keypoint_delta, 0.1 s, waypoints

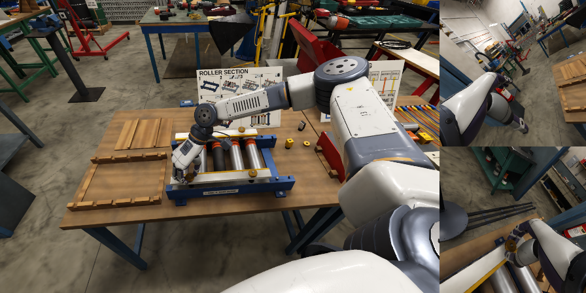R -100 527 365, 1 100 0, -79 1 -61, 23, tips 16 29 124, 24 67 125, 6 67 125, -10 41 56, -22 42 51. L -530 175 89, -19 91 38, 41 42 -81, 96, tips 15 12 123, 21 -106 124, 4 -106 125, -13 -107 122, -28 -104 102. Base. Camera 660, 0 72 69, 100 0 0

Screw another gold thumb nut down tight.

R502499501490501481503500518t502516496i498492498m500492497r499502499l501499500 L500501500499499500499500500 B500500500
